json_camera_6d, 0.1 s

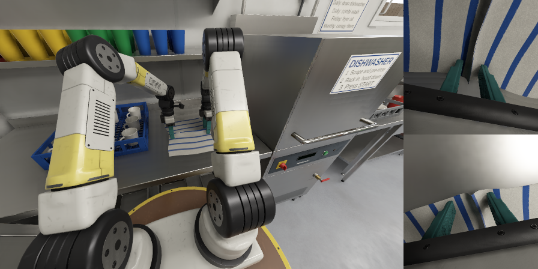R 31 -36 888, -1 80 60, 28 57 -77, 59. L -180 4 834, 0 80 60, 28 57 -77, 30. Camera 516, 0 -80 -60
{"right": {"position": [0.031, -0.036, 0.888], "rotation": [0.960, -0.163, 0.229, 0.280, 0.574, -0.769], "gripper": 0.059}, "left": {"position": [-0.180, 0.004, 0.834], "rotation": [0.959, -0.174, 0.225, 0.284, 0.574, -0.768], "gripper": 0.030}}

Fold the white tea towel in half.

{"right": {"position": [0.030, -0.036, 0.892], "rotation": [0.960, -0.171, 0.222, 0.280, 0.578, -0.766], "gripper": 0.049}, "left": {"position": [-0.181, 0.004, 0.837], "rotation": [0.959, -0.166, 0.231, 0.284, 0.575, -0.767], "gripper": 0.020}}
